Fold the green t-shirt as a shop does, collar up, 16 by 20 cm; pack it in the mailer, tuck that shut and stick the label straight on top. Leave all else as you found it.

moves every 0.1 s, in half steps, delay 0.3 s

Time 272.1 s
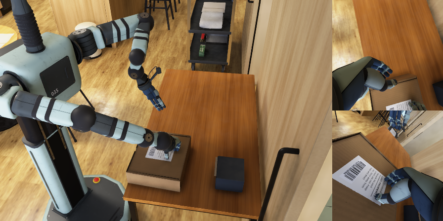C540 R499742473499600503540498592041t513513605i518566605m502567606r490566602e429662437 L491718519556554437500424435018t512476605i517445605m503446605r489445602e471647583

R472484498502508498500t501488500i500511500m501509500r500510500
R460490497504512498500t501489499i500509500m500510500r500509500
R444492495504514496500t500491499i500506500m500509500r500507500
R428492495504516496500i500505499r500506500
R416492493504516496500r500505500
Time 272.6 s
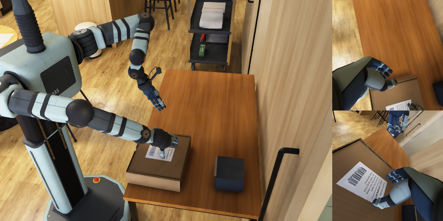C540 R495738473500600503542497590070t513499604i518581605m503581605r490580602e429651432 L491718519556554437500424435018t512476605i517445605m503446605r489445602e471647583

R408492494504516496500r500503500
R406492494504516496500
R406494496504516498500
R410496496504516498500e473490456
R418498495504516496500
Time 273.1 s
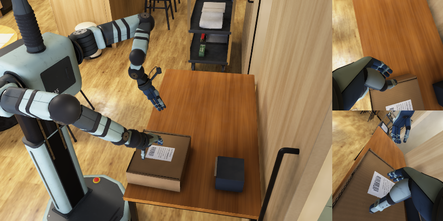C540 R476736471505600507556492583081t512490603i518589604m503589605r489590602e424637420 L491718519556554437500424435018t512476605i517445605m503446605r489445602e471647583

R428500495504514496500
R436504497504512498500
R444508499504508498500
R448514501502506498500
R452518503502506498500
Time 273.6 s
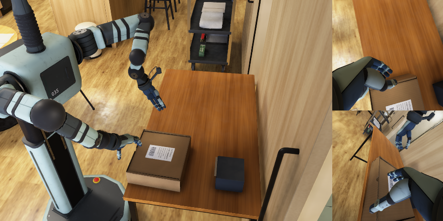C540 R453735470510599509567487573081t512490603i518589604m503589605r489590602e417634409 L491718519556554437500424435018t512476605i517445605m503446605r489445602e471647583

R462524501502508500500
R474526500502508500500
R486528500
R494530498
R498532498
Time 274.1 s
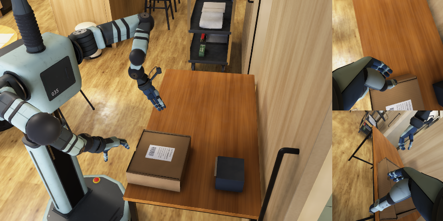C540 R441740470512599511573484567081t512490603i518589604m503589605r489590602e414642403 L491718519556554437500424435018t512476605i517445605m503446605r489445602e471647583

R498532500
R500526498
R504518496
R512512496
R516508496
